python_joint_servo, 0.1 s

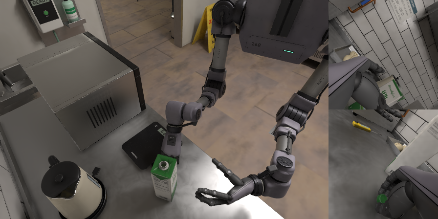R joints 13 -7 102 5 -81 -18, 537 -201 22, -1 0 -100, 95 32 -1, 19, tips 15 30 124, 22 62 125, 5 65 126, -12 58 122, -31 60 109. L joints 24 -10 83 74 -52 22, 631 -37 200, -1 -99 13, -100 1 0, 96, tips 15 12 123, 26 -102 125, 5 -106 126, -16 -106 122, -40 -102 103. Torso joints 529. Base. Camera 912 -1 812, -56 -37 -74, -50 87 -5
right.servo_j([0.234, -0.114, 1.778, 0.091, -1.407, -0.323])
right.gripper.move(0.019)
right.move_thumb(0.015, 0.030, 0.124)
right.move_index(0.022, 0.062, 0.125)
right.move_middle(0.005, 0.065, 0.126)
right.move_ring(-0.012, 0.058, 0.122)
right.move_little(-0.031, 0.060, 0.109)
left.servo_j([0.425, -0.179, 1.446, 1.298, -0.911, 0.383])
left.gripper.move(0.096)
left.move_thumb(0.015, 0.012, 0.123)
left.move_index(0.026, -0.102, 0.125)
left.move_middle(0.005, -0.106, 0.126)
left.move_ring(-0.016, -0.106, 0.122)
left.move_little(-0.040, -0.102, 0.103)
torso.move(0.529)
base.move(0.000, 0.000, 0.000)

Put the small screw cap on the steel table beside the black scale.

right.servo_j([0.223, -0.113, 1.760, 0.092, -1.377, -0.326])
right.gripper.move(0.004)
right.move_thumb(0.015, 0.041, 0.121)
right.move_index(0.022, 0.059, 0.124)
right.move_middle(0.005, 0.057, 0.123)
left.servo_j([0.411, -0.173, 1.478, 1.295, -0.920, 0.402])
left.move_index(0.026, -0.105, 0.124)
left.move_ring(-0.017, -0.106, 0.122)
left.move_little(-0.039, -0.102, 0.103)
